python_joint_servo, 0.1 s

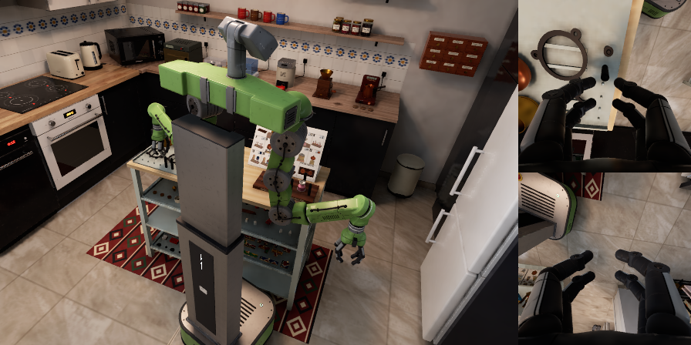R joints 70 -7 5 118 107 156 104, 151 -499 92, -9 -4 -100, 43 -90 0, 31, tips 18 -24 147, 18 23 146, -18 24 147, -18 -24 146. L joints 77 14 24 69 128 137 72, 179 652 110, 0 0 -100, -94 -35 0, 25, tips 18 21 147, 18 -21 147, -18 -21 147, -18 21 147. Torso joints 828. Base. Camera -802 -678 1109, 68 46 -58, 59 -81 6
right.servo_j([1.228, -0.121, 0.096, 2.060, 1.859, 2.718, 1.822])
right.gripper.move(0.031)
right.move_thumb(0.018, -0.024, 0.147)
right.move_index(0.018, 0.023, 0.146)
right.move_middle(-0.018, 0.024, 0.147)
right.move_ring(-0.018, -0.024, 0.146)
left.servo_j([1.343, 0.242, 0.421, 1.203, 2.234, 2.387, 1.252])
left.gripper.move(0.025)
left.move_thumb(0.018, 0.021, 0.147)
left.move_index(0.018, -0.021, 0.147)
left.move_middle(-0.018, -0.021, 0.147)
left.move_ring(-0.018, 0.021, 0.147)
torso.move(0.828)
base.move(0.000, 0.000, 0.000)

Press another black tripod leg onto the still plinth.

right.servo_j([1.228, -0.122, 0.096, 2.062, 1.859, 2.719, 1.822])
right.move_thumb(0.018, -0.023, 0.147)
left.servo_j([1.344, 0.249, 0.417, 1.197, 2.236, 2.387, 1.260])
